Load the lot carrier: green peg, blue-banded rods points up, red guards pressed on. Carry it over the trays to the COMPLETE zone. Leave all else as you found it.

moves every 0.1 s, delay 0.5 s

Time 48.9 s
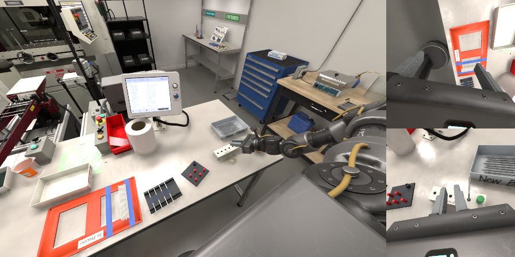C544 R553656383434555551562500579016e628567325 L368598256500600501498499600110e358514197

R439505463480508478500
R441508459480509479500e377490533
R443511455480510479500e379491518
R445514451479510480500e387496504
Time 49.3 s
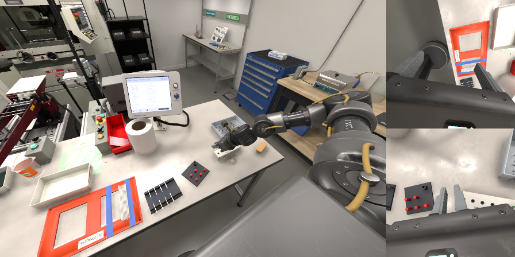C544 R528654374454581537564501577016e614566340 L368598256500600501498499600110e358514196

R446514448479510481500 Le500500501
R449513448479510483500
R451511450479509485500
R458513455481508487500
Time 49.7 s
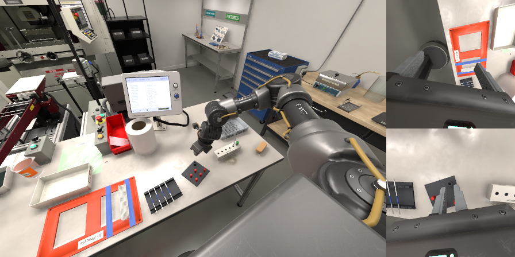C544 R505655361481596518571501571016e573562359 L368598256500600501498499600110e359514196

R464511465485506490500e443513474
R476513478491504494500e461505479
R488516489e476504487
R497513497499501500500e491506495
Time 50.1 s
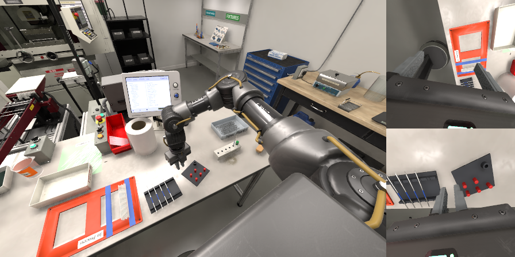C544 R484660343506600493580500561016e532562358 L368598256500600501498499600110e359514196

R500508499499500500500
hold
hold
hold
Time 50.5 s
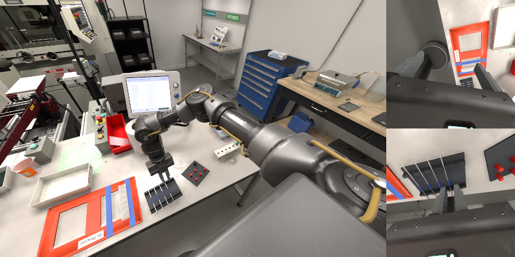C544 R470664329519594471584500554016e510568348 L368598256501600501498499600110e359514196

R500510501
R501520502
R501525501
R501522501
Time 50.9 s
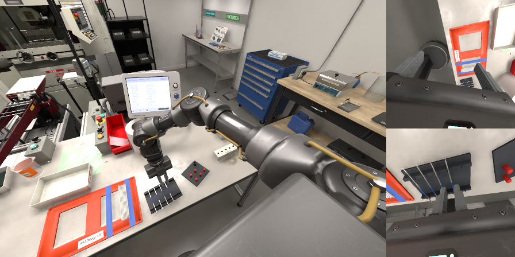C544 R469668328519593470585500553016e507570346 L368598256500600501498499600110e359514196

R500516501
R500509501
R499503501
hold
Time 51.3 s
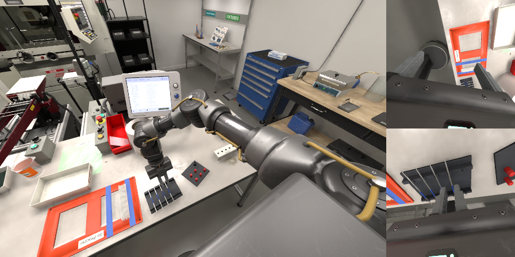C544 R469672328519593470585500553016e507572346 L368598256500600501498499600110e359514197

hold
R501500500500500500484
hold
hold
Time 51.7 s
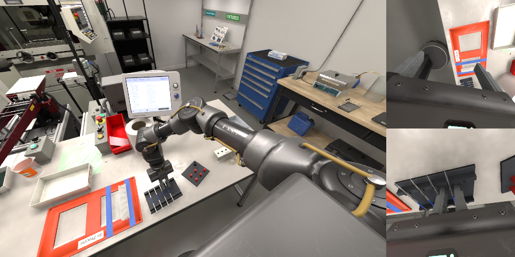C544 R469678328519593469585500553016e505577344 L368598256500600501498499600110e359514196

hold
hold
hold
R500484499
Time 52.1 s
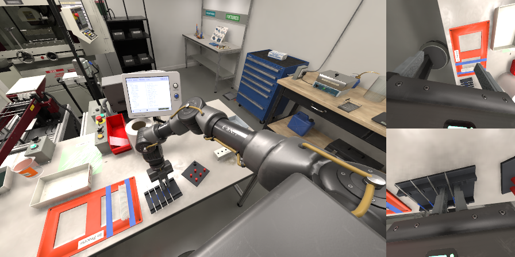C544 R469678329519593470585500553010e505577343 L368598256500600501498499600110e359514196

R503468501502499501500
R515459514507497505500
R530463528513495508500
R543470541517493512500
R548477546519491515500
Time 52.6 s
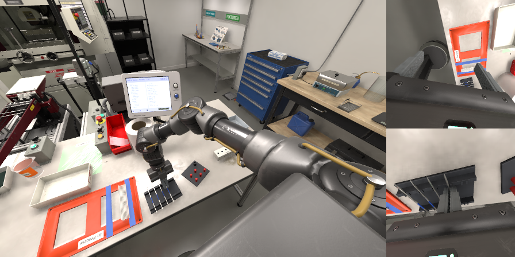C544 R469678329519593470585500553002e505577344 L368598256500600501498499600110e359514196

R550483548520490516500e578475522
R550485547520491517500
R550486545520491517500
R551485545520492518500
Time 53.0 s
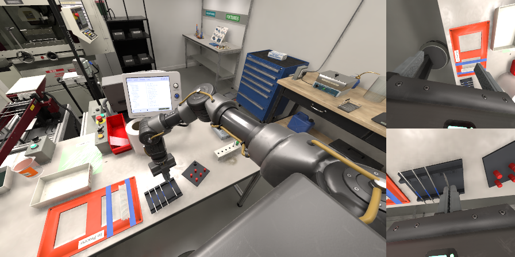C544 R474666334515597479583500556002e516566352 L369598256501600501498499600110e359514197

R553484545520492520500
R554485542519492521500e620510469
R556483538519493522500
R557481535520494523500
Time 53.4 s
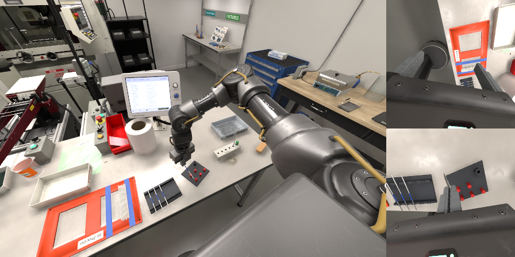C544 R492658351495600505575500566002e545556360 L368598256501600501498499600110e359514196

R559480532520495524500
R561479530521495524500
R559480527520496524500
R556484524518496523500
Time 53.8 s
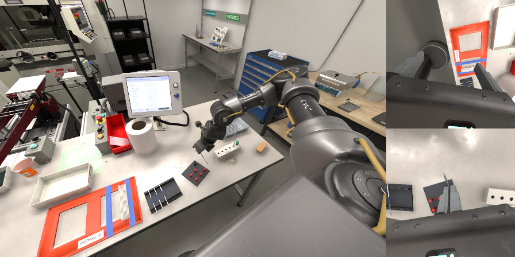C544 R511652368470591528568501573002e587557355 L368598256501600501498499600110e359514196

R547490519515497520500
R536497514512497515500
R522508508508498510500
R512517504505499506500e491517509
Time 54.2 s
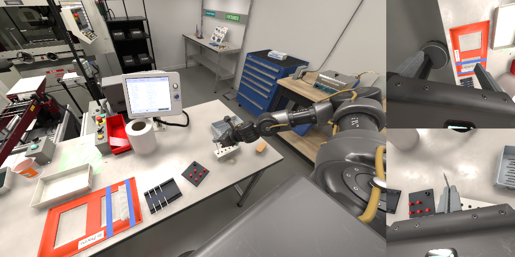C544 R533646380443569545562501578002e623563332 L368599256501600501498499600110e358515197

R504522500502499503500e489518511
R502520500
R500512500
R500506500
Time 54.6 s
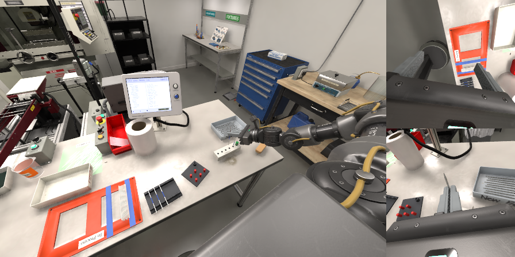C544 R552641388427542554560500580002e631564322 L368599256500600501498499600110e358515196

hold
hold
hold
hold
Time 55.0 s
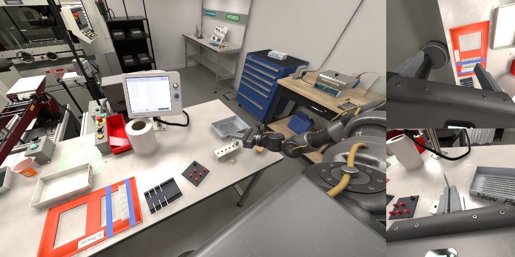C544 R556648389424535555558500581002e628569325 L368598256500600501498499600110e359514196

R500501500
R500503500
R500505499
R500506499
R500507499
R500507500
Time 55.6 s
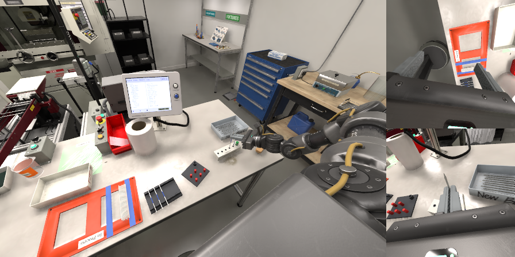C544 R556649389424536555558500581002e627570326 L368598256500600501498499600110e359514196

R500506500
R500507501
R499508501
R500507501
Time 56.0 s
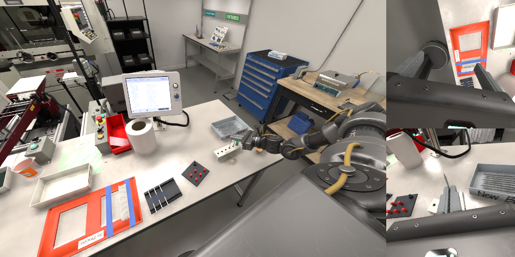C544 R556651389424536555558500581002e627571327 L368598256500600501498499600110e359514196

R500506500
R500505500
R500506500
R500507500
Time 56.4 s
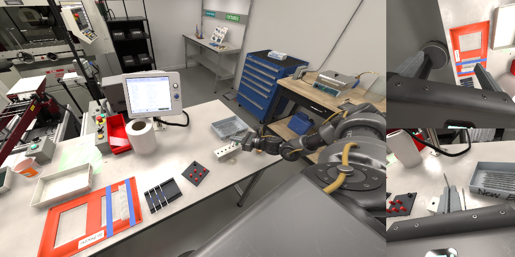C544 R556653389424536554558500581002e625572328 L368598256500600501498499600110e359514197

R500507501
R499506501
R499504500
R500502500
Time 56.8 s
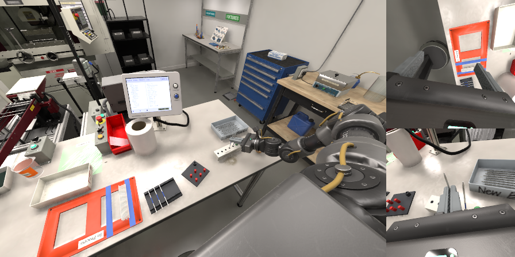C544 R556656389424536554558500581002e624574329 L368598256500600501498499600110e359514197

hold
hold
hold
R500501500500500500515
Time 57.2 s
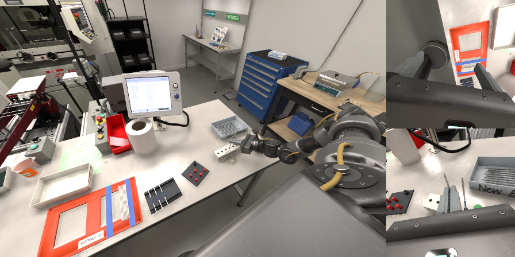C544 R556658389424536554558500581002e623576329 L368598256500600501498499600110e359514196

R500501500500500500514
hold
hold
hold
R502499498
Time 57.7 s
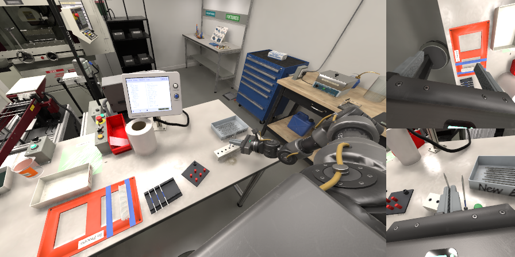C544 R556659389424536554558500581002e623577330 L368598256500600501498499600110e359514196

R510496489499500499500
R515492479497501497500
R495490476493502491500
R464490477488503484500
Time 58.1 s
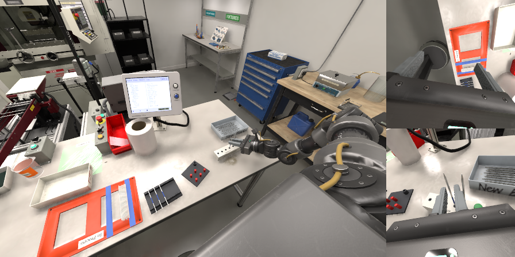C544 R556659389424536554558500581016e622577330 L368598256500600501498499600110e359514196

R438490480484502480500
R430491482483502478500
R430494483482502478500
R433497481482503478500
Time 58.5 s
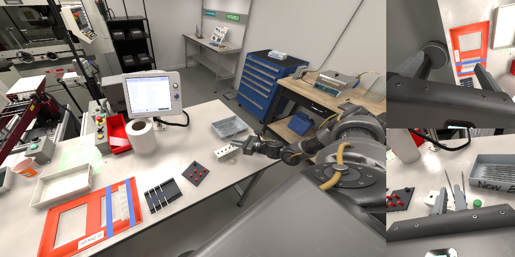C544 R559658385425538554559500581016e626574327 L368598256501600501498499600110e359514196

R434500477482504478500
R435502473482505478500
R437504467481506478500
R439505463481508478500
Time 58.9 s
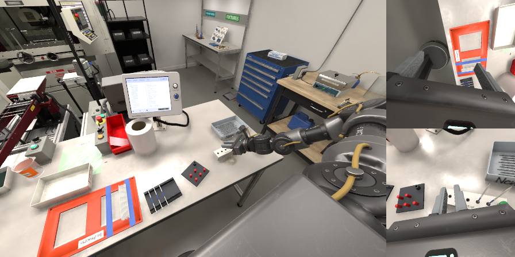C544 R540654378438563548562501578016e626567328 L368598256500600501498499600110e358514197

R442507457480509478500e372487526
R443509452479510479500e377487511
R446510450479510480500e389496497
R447509449479510481500e399502486
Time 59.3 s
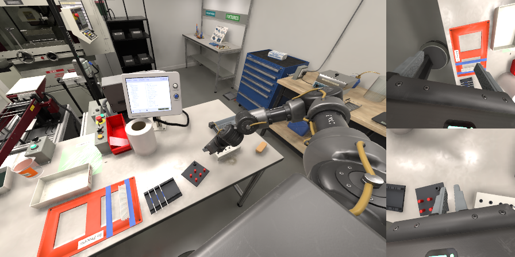C544 R518654370457583535565501576016e600567349 L368598256500600501498499600110e358514196

R449509450479509482500e406500477
R449509453479509484500e415501470
R455510459482508487500
R465513466485507491500
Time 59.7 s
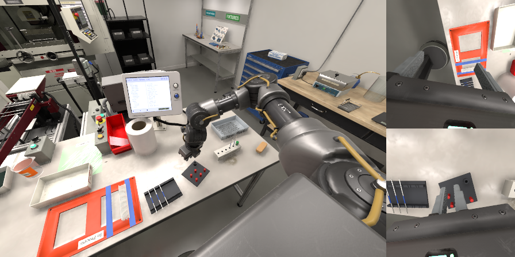C544 R493656354488598512573501568016e556562360 L368598256500600501498499600110e359514196

R479516478491504494500
R490518489495502497500
R498514497
R500507499
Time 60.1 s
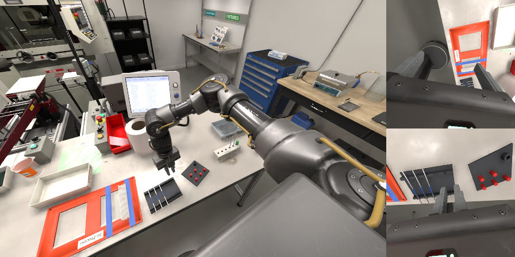C544 R473659335511598485581500559016e519562353 L368598256500600501498499600110e359514196

hold
R500500500
hold
R500505500
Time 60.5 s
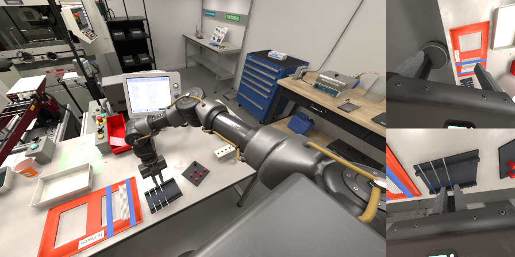C544 R463665326519593470585499553016e504570344 L368599256501600501498499600110e359514197

R500516500
R501525500
R500527499
R500522499
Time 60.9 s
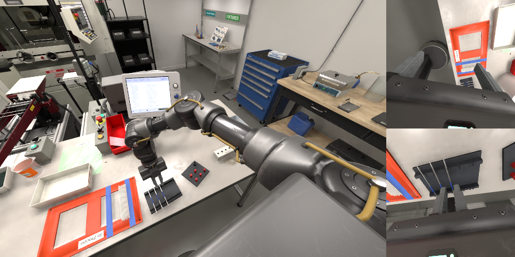C544 R463667325519593470585500553016e503571343 L368598256500600501498499600110e359514196

R500514499
R500507500
R500503500
hold
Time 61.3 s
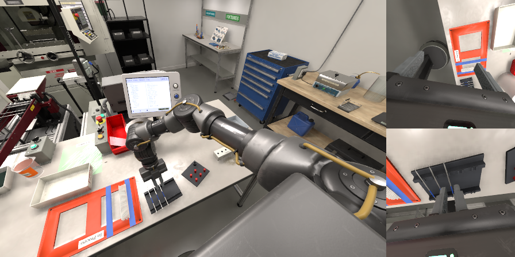C544 R463672325519593470585500553016e502574342 L368598256500600501498499600110e359514196

hold
R500500500500500500484
hold
hold
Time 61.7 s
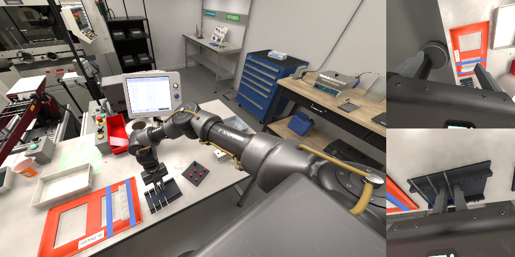C544 R463678325519593470585500553016e501579340 L368598256501600501498499600110e359514196

hold
hold
hold
hold
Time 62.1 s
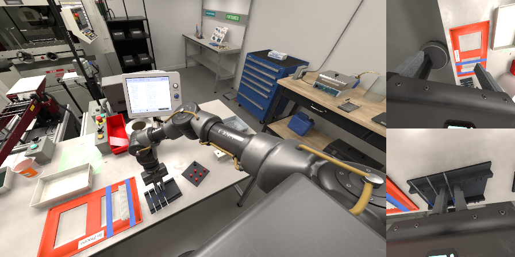C544 R463679325519593470585500553015e500579340 L368598256500600501498499600110e359514196

hold
R500483500
R503467502501499501500
R516457515507497505500
R532461529512495508500
R544469541517493512500
R549478547519491515500
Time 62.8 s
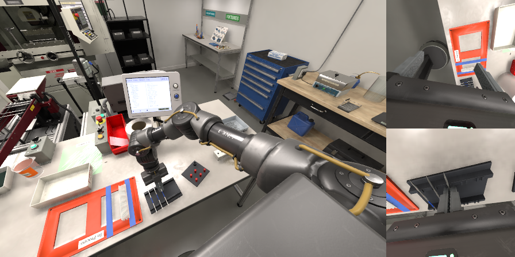C544 R463679325519593470585500553002e500579340 L368598256500600501498499600110e359514196

R551484548520491516500e578477526
R551486547520491517500e584482519
R551485546521491518500e593486513
R552485545520491519500
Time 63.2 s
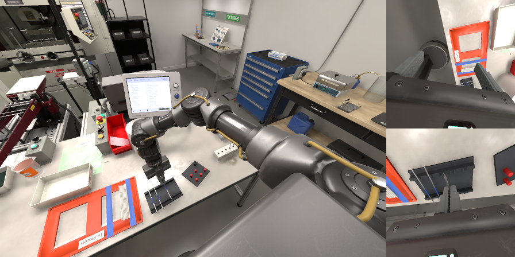C544 R469666330515596478583500556002e512568349 L369599256501600501498499600110e359514197

R552482543520492520500
R554485540519492520500
R555485536519493522500
R556485534520494523500
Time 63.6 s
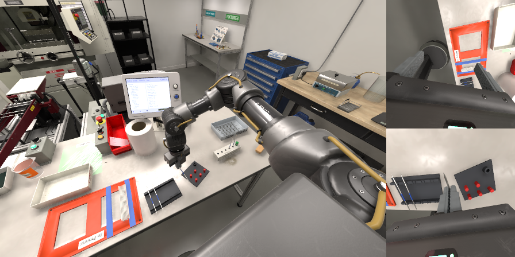C544 R486659348495600504576501565002e540559359 L368599256501600501498499600110e358515196

R559484531520495524500
R561482528520496524500
R559482526520496524500
R555484523519497523500
